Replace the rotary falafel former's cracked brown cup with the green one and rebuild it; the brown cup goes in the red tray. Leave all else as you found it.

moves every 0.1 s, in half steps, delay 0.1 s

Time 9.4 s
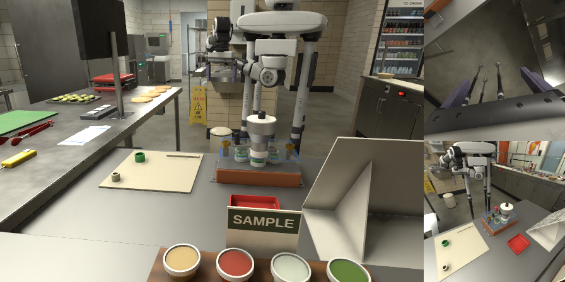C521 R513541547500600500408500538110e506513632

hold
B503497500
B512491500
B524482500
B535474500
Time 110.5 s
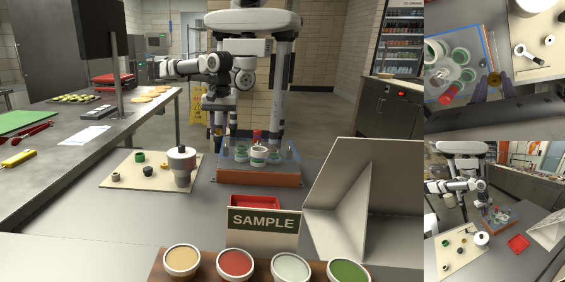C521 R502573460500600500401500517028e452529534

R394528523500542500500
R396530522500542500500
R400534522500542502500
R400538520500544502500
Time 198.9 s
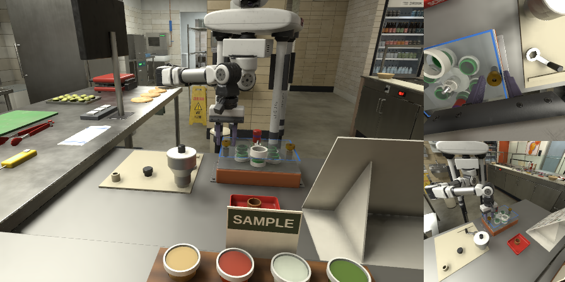C521 R514580453500600500400500492040e456534522

hold
hold
hold
hold
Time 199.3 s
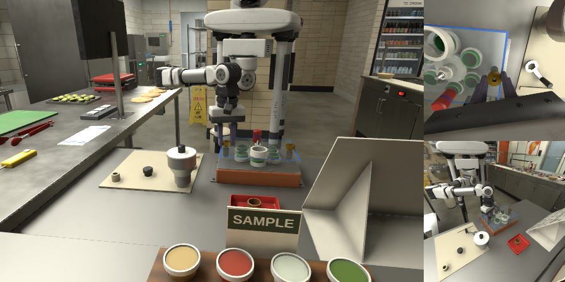C521 R514580453500600500402500481028e456534522

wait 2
R500500500500550502500e500500500
R500500500500598502500
R500500500500620500500
R500500500500622500500
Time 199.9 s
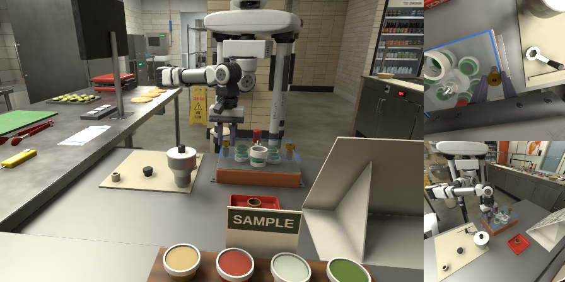C521 R514580453500600500407500537028e456533522

R500500500500622500500e500490500
R500500500500622500500
R500500500500622500500
R498500500500622500500
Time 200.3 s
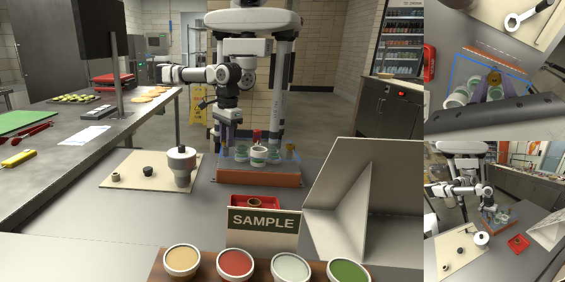C521 R514580453500600500470500596028e456530522

R498500500500622500500
R500500500500622500500
R500500500500622500500
R500500500500622500500
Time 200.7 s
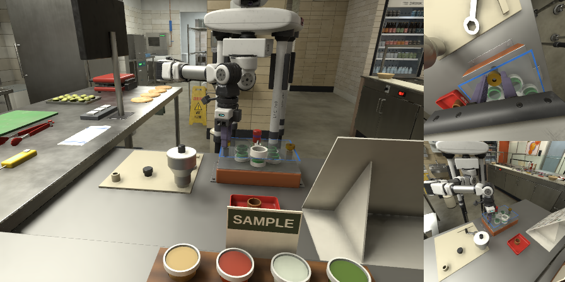C521 R514580453500600500556500583028e456526523

R500500500500622500500
R500500500500622500500e502484502
R500500500500622500500
R500500500500622500500
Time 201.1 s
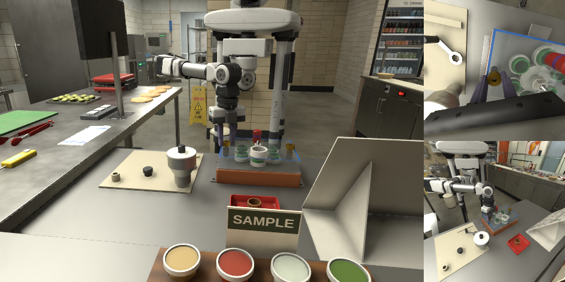C521 R514580453500600500600500508028e457522523

R500500500500622500500
R500500500500622500500
R500500500500622500500
R500500500500622500500
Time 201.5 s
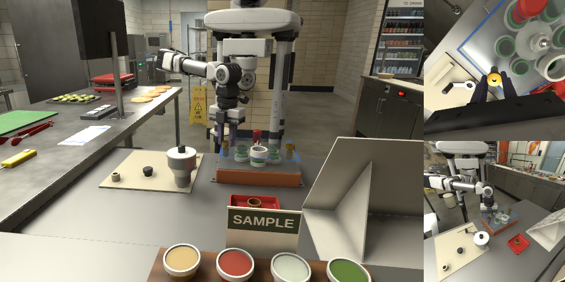C521 R514580453500600500569500427028e458516524

R502500500500622500500e506476501
R502500500500614500515
R502500500500572500512
R500500500500528500500
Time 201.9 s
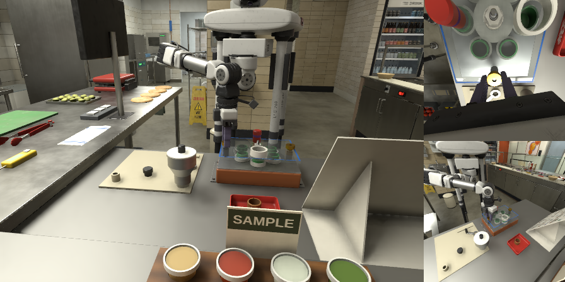C521 R514580453500600500500500400035e459511524

hold
R498500500500492500500
R500500500500450500500
R500500500500404500500
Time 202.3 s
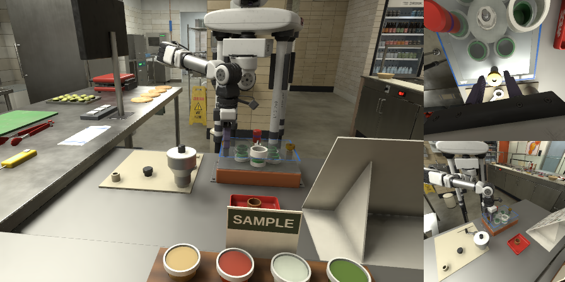C521 R514580453500600500512500401040e459512524

R500500500500382500500
R500500500500378500500
R500500500500378500500
R500502500500378500500e494534497
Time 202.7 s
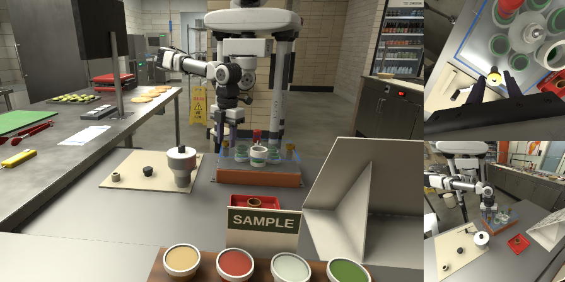C521 R514580453500600500584500446040e458517524

R500500500500378500500
R500500500500378500500
R500500500500378500500
R500500500500378500500
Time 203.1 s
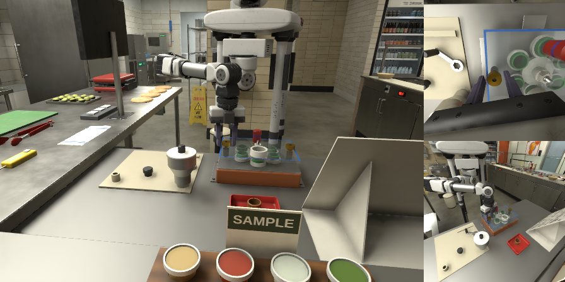C521 R514580453500600500595500532040e457523523

R500500500500378500500
R500500500500378500500
R500500500500378500500
R500500500500378500500
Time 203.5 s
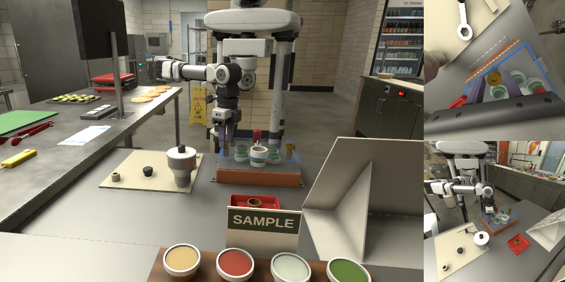C521 R514580453500600500534500594040e456527523

R500500500500378500500e500522496
R500500500500378500500
R500502500500380500500
R500500500500380500500
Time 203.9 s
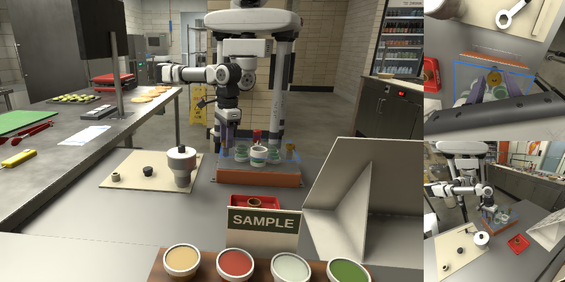C521 R514580453500600500448500585040e456531522

R500500500500378500500
R500500498500378500500
R500500500500378500500
R500500500500386502478
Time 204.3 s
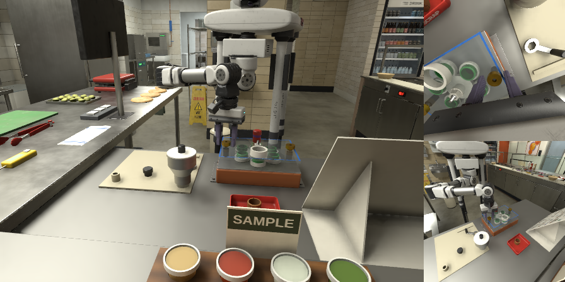C521 R514580453500600500401500513040e456534522

R500500500500428502500
R502500500500472500500
hold
hold
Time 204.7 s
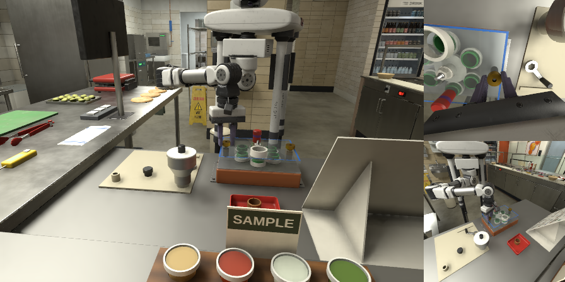C521 R514580453500600500402500480028e456534521

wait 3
R500500500500550500500e500502500
R500500502500600500500
R500500500500620500500
R500500500500622500500
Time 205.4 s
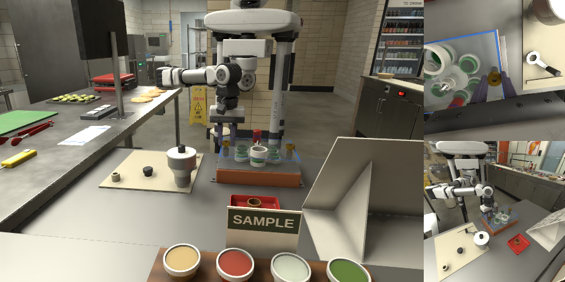C521 R514580453500600500403500526028e456533522

R500500500500622500500
R502500502500622500500e500494500
R502500502500622500500
R502500502500622500500
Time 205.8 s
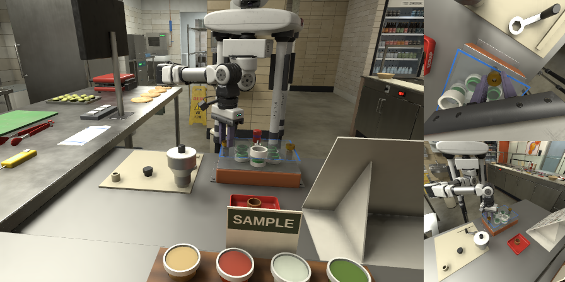C521 R514580453500600500460500592028e456531522

R500500500500622500500
R500500500500622500500
R500500500500622500500
R500500500500622500500
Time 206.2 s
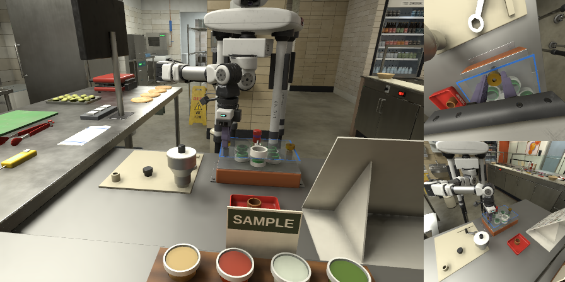C521 R514580453500600500547500588028e456527522

R500500500500622500500
R500502500500622500500
R500502500500622500500
R500502500500622500500
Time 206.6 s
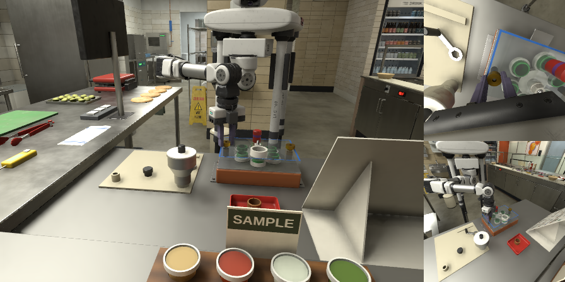C521 R514580453500600500598500519028e457522523

R500502500500622500500
R502502500500622500500e504482502
R500502500500622500500
R500502500500622500500
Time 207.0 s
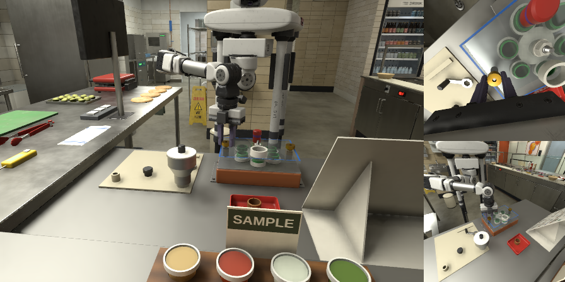C521 R514580453500600500576500435028e458517524

R500502500500622500500
R500502500500620500500
R500500500500604500500
R500500500502584500500e506482499
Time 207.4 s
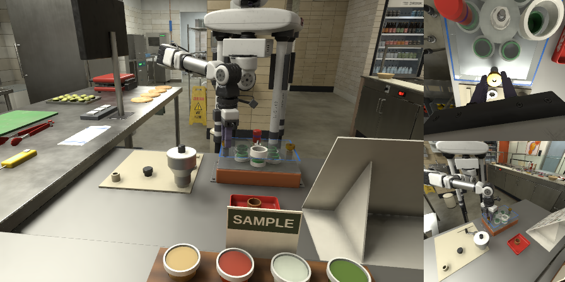C521 R514580453500600500501500400029e459511525

R500500500502560500500
R498498502500540500500
R498498502500520500500
hold
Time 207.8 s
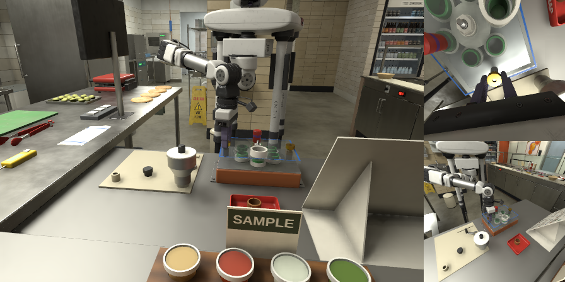C521 R514580453500600500463500407028e460509525

hold
R500498500500502500515
hold
hold
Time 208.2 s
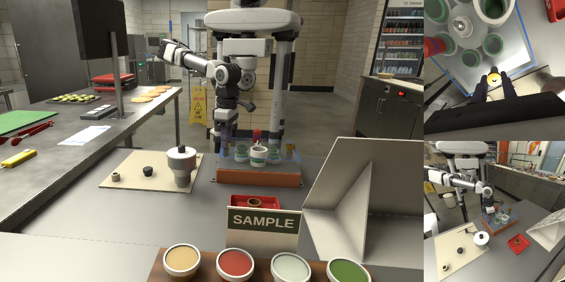C521 R514580453500600500462500407028e460509525

hold
hold
hold
R500498500
R500484500
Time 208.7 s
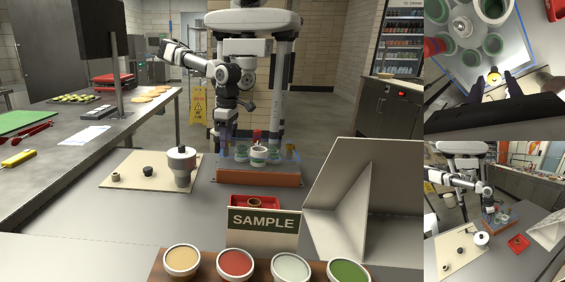C521 R514580453500600500462500408043e460509525

R498468500500494500500
R488464503500472500500
R477472507500446500500
R467484510500420500500e482524522
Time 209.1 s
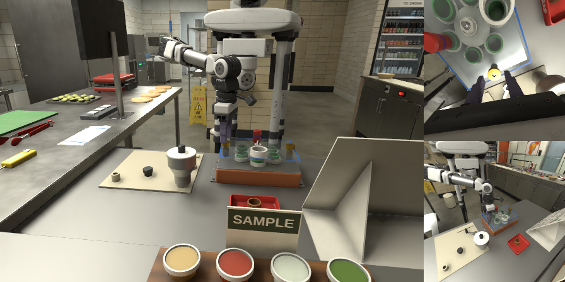C521 R513574454500600500475500403043e459507528

R465494512500404500491e479534525
R465502514500396500500e481536522
R465506514500394502500e482536520
R465508514500394502500
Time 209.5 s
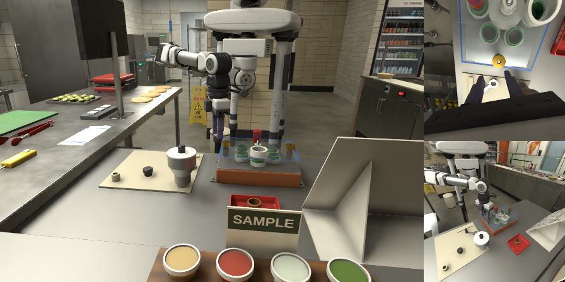C521 R505573456500600500544500410036e455515533

R465508514500394500500
R465508512500394500500
R465510510500394500500
R465512512500394500500
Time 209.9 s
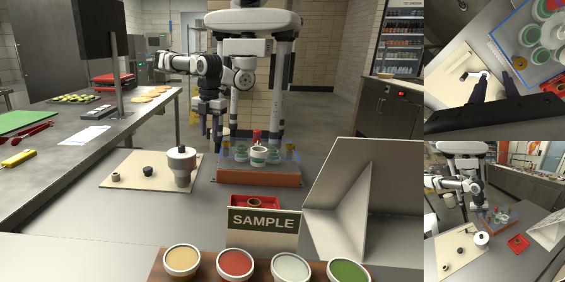C521 R498575459500600500594500467034e452522537

R467512512500394500500
R467510512500394500500
R467510512500394500500
R465512512500394500500
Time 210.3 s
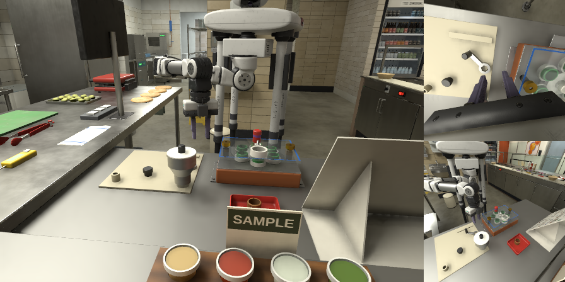C521 R490577462500600500591500542034e450527542

R467512512500394500500e493528523
R467512514500394500500e494528521
R467514514500394500500e495526523
R467516512500394500500
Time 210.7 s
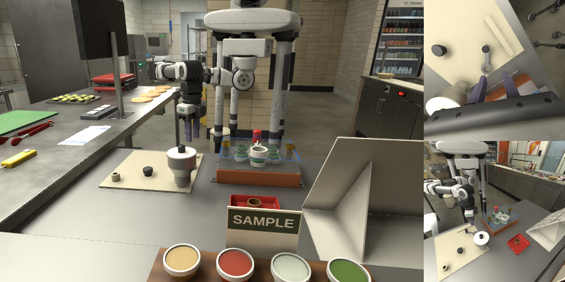C521 R483580464500600500535500594034e448533547

R467518512500394500500
R467520512500394500500
R467520512500400500500
R471522509500420500500
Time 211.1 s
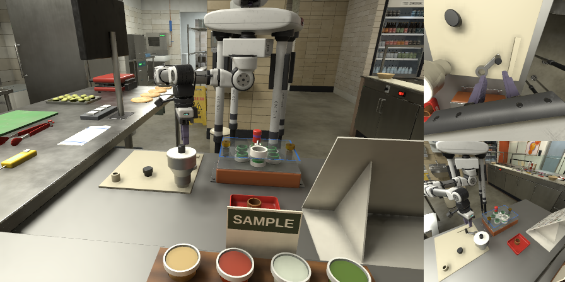C521 R476584467500600500459500591034e447537552

R475524509500446500500
R485520506500472502500
R496514500
R500508500
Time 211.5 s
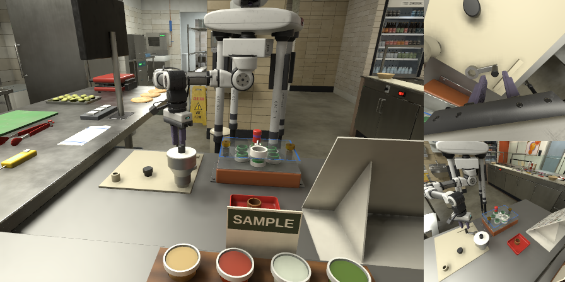C521 R472588468500600500431500572034e447539554

R500504500
hold
hold
R500514502
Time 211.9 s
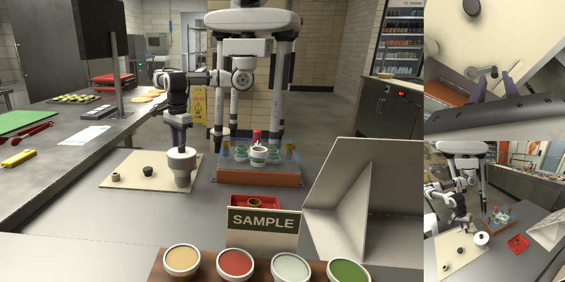C521 R472589468500600500431499572034e447539554

R502528502500502500500
R502538502
R502538502
R500530502
